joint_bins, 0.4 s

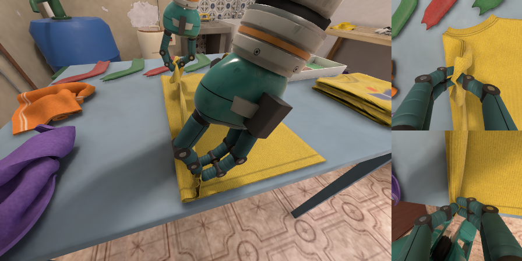R joints 90 37 -90 113 -89 55 -28, 300 42 50, -17 30 -94, 47 -81 -35, 0, tips 0 -5 143, 12 7 145, -12 7 145. L joints 91 34 -85 60 -102 85 -26, 606 191 82, 13 30 -95, 32 -91 -24, 0, tips 0 7 143, 12 -7 146, -12 -7 146. Torso joints 485. Base. Head 14 43. Camera 188 21 227, 71 18 -68, 25 -97 0

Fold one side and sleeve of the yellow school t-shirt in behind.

122 132 128 126 130 123 118 0 128 128 128 128 128 128 128 128 128 126 121 124 126 119 118 122 1 128 128 128 128 128 128 128 128 128 128 128 128 128 128 128
